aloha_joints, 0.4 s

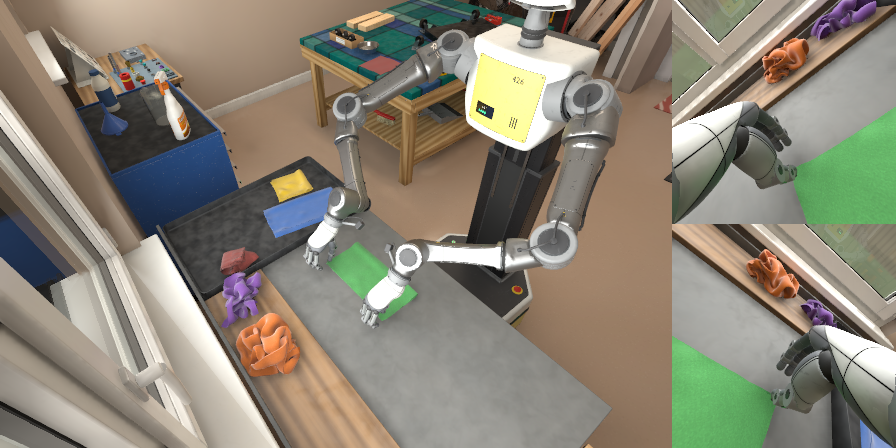R joints 60 36 -88 80 29 -51 85, 743 -122 36, 0 0 -100, 100 2 0, 30, tips 15 28 134, 25 74 135, 6 73 136, -11 74 131. L joints 49 34 -69 82 23 -59 72, 735 139 38, 1 0 -100, -100 0 -1, 30, tips 15 -28 134, 25 -74 135, 7 -74 135, -11 -74 131. Torso joints 792. Base. Camera 1138 607 1061, -37 -59 -72, -81 59 -7
[0.855, 0.589, -1.213, 1.434, 0.401, -1.030, 1.259, 0.29, 0.015, -0.028, 0.134, 0.025, -0.074, 0.135, 0.007, -0.074, 0.135, -0.011, -0.074, 0.131, 1.056, 0.621, -1.540, 1.404, 0.498, -0.885, 1.480, 0.29, 0.015, 0.028, 0.134, 0.025, 0.074, 0.135, 0.006, 0.073, 0.136, -0.011, 0.074, 0.131, 0.792, 0.000, 0.000, 0.000]

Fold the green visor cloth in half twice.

[0.871, 0.677, -1.209, 1.565, 0.421, -1.030, 1.235, 0.30, 0.015, -0.028, 0.134, 0.025, -0.074, 0.136, 0.007, -0.074, 0.135, -0.011, -0.075, 0.132, 1.099, 0.726, -1.546, 1.535, 0.531, -0.791, 1.339, 0.29, 0.015, 0.028, 0.134, 0.025, 0.074, 0.135, 0.006, 0.073, 0.135, -0.011, 0.074, 0.131, 0.792, 0.000, 0.000, 0.000]
